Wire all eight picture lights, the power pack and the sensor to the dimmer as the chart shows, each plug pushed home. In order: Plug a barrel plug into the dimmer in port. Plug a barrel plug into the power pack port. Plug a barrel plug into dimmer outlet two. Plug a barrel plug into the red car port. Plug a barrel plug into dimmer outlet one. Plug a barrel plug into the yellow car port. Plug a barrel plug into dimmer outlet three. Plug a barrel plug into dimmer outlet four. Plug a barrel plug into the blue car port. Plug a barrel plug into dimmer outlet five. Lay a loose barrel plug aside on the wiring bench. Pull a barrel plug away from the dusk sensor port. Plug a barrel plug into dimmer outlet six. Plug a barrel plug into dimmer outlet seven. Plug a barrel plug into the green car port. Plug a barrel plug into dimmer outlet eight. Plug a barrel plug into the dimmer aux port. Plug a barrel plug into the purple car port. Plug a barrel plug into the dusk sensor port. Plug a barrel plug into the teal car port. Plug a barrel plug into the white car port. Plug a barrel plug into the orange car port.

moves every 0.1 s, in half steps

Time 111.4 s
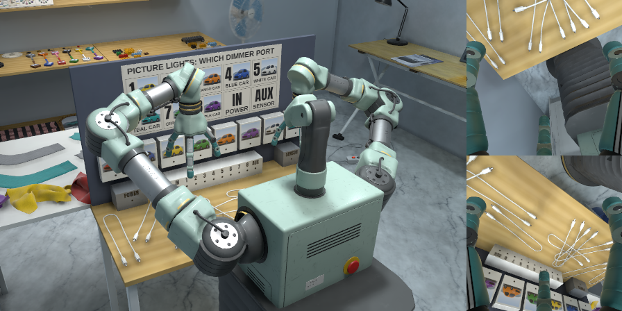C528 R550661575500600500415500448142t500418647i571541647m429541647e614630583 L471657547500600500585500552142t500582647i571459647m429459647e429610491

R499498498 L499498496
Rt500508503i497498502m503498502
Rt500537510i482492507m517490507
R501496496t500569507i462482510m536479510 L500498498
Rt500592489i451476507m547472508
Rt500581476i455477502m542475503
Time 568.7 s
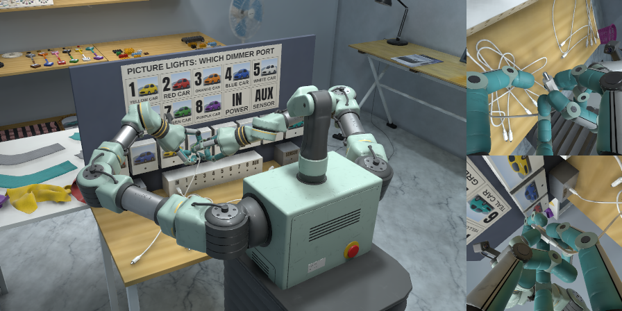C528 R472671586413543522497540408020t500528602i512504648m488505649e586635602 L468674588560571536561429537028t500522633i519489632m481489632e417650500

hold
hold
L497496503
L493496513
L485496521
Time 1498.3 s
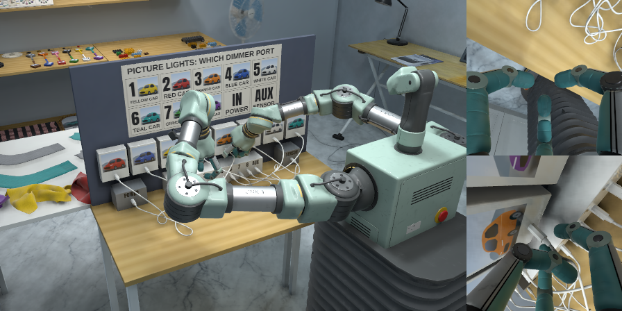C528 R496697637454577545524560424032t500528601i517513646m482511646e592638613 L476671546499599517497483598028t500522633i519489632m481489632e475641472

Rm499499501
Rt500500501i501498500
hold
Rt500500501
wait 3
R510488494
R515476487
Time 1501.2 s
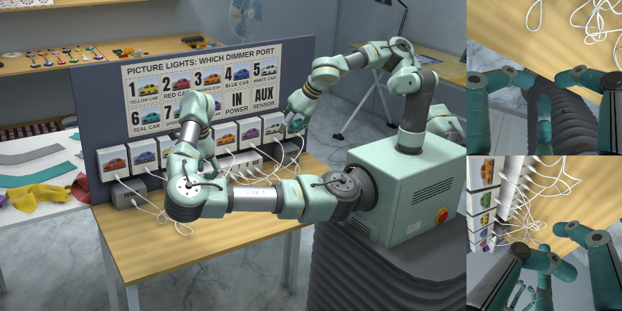C528 R542655599456587522540540418031t500529602i518510646m482511646e630600619 L476671546499599517497483598028t500522633i519489632m481489632e475641472

hold
R512498501t500488520i499499500m501499500 L506494493t500504500i504498500m497498500
R521498499t500454541i506504500m494503500 L505490489t500511501i511494503m490494503
R531496499t500440540i513508500m487508500 L506488485t500514507i518490513m483490513
R536496496t500445524i520512500m480512500 L506486485t500523514i522487514m478487514
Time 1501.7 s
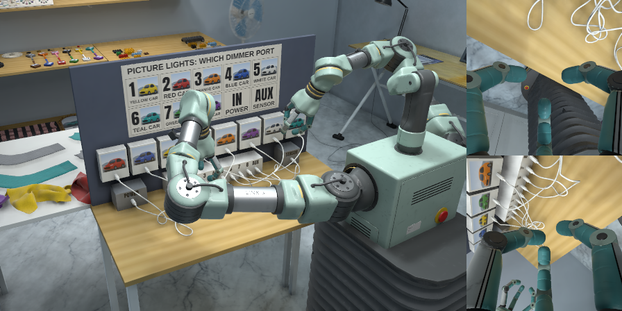C528 R545655599456587522540541418035t500482643i525515647m475514647e632600620 L476670545499599517497483598055t500534637i531482640m469482640e475641471

R539496499t500458508i524514500m476514500 L508488483t500528512i524486510m476486510
R542498497t500466502i525514500m475514500 L508488485t500528507i524486504m476486504
R542498497t500467501i525514500m475515500 L508488485t500528502i524486501m476486501
R542498497t500470500i525514500m475514500 L506486485t500524500i522487500m478487500
R540498497t500476499i521512499m479512499 L506486485t500518499i514492499
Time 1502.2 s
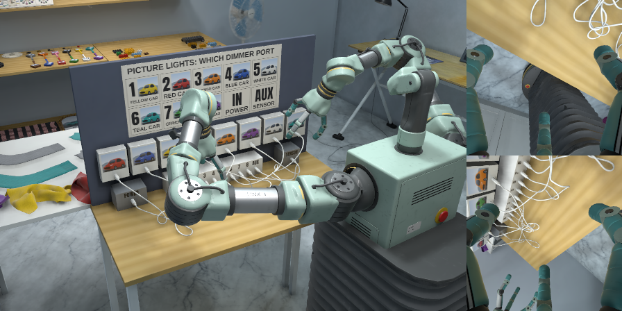C528 R554655599456587522540541418127t500428647i562536648m438536648e639600622 L477667541499599517497483598139t500576647i568461647m433461647e476640469

R540498497t500486499 L506488485t500510499
R536498496t500492499 L508488485
R530498497 L508488485t500501500
R519498498t500499500
Lt500499500
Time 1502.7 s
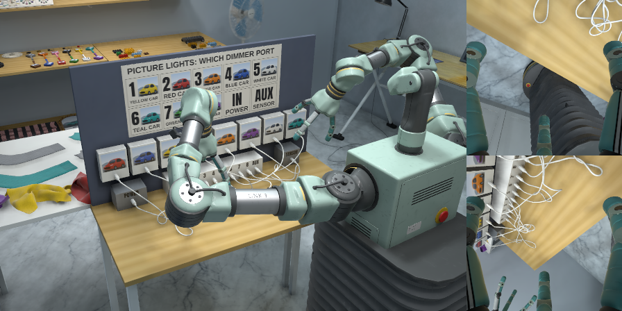C528 R560655598456587522540541418142t500417646i571541646m429541646e645600623 L478665539499599517497483598142t500583647i571459647m429459647e477640467

R504498499
hold
hold
hold
hold
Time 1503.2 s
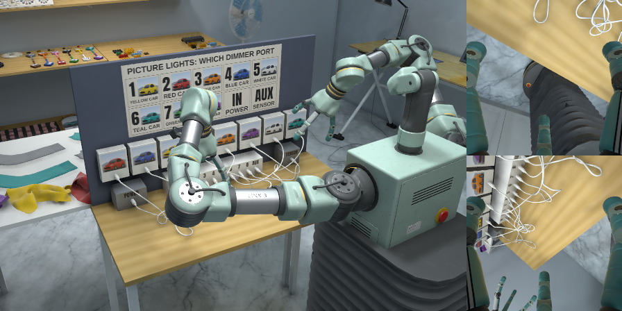C528 R560655598456587522540540418142t500418646i571541646m429541646e645600623 L478666539499599517497483598142t500582647i571459647m429459647e477640467

hold
hold
hold
hold
hold
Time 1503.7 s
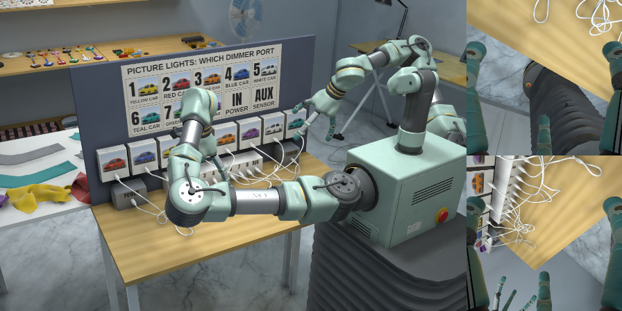C528 R560655598456587522540540418142t500418646i571541646m429541646e645600623 L478666539499599517497483598142t500582647i571459647m429459647e477640467

done
